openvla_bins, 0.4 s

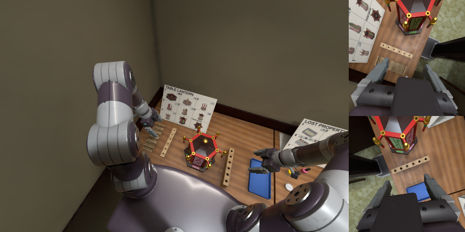R 404 231 702, -30 37 88, 54 -69 48, 90. L -97 66 796, 35 60 72, -19 80 -57, 94. Base. Camera 1817, 0 -58 -81

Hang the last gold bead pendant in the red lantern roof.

147 140 117 132 125 137 254 129 128 128 128 128 128 255 128 128 128
